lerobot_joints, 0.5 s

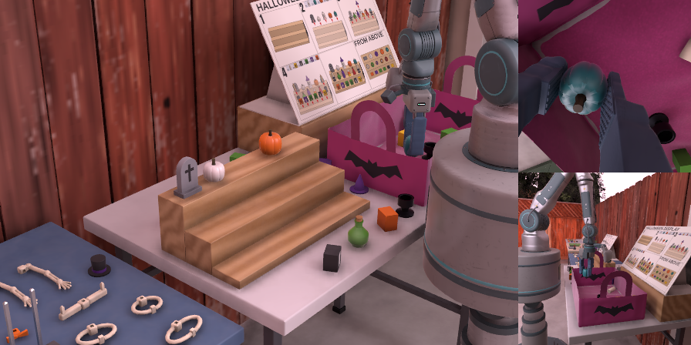R joints 31 31 141 1 8 108, 318 -171 107, 0 0 -100, 65 -76 0, 37. Torso joints 208. Base. Camera -425 1415 861, 54 -72 -43, -80 -60 -1
{"j1.pos": 30.8, "j2.pos": 31.1, "j3.pos": 141.1, "j4.pos": 0.6, "j5.pos": 7.7, "j6.pos": 108.3, "grip.pos": 42, "t1.pos": 208.3, "forward.pos": 0.0, "left.pos": 0.0, "turn_left.pos": 0.0}

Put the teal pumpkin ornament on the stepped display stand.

{"j1.pos": 30.3, "j2.pos": 25.9, "j3.pos": 141.2, "j4.pos": 0.4, "j5.pos": 12.8, "j6.pos": 109.0, "grip.pos": 32, "t1.pos": 208.4, "forward.pos": 0.1, "left.pos": 0.2, "turn_left.pos": 0.0}
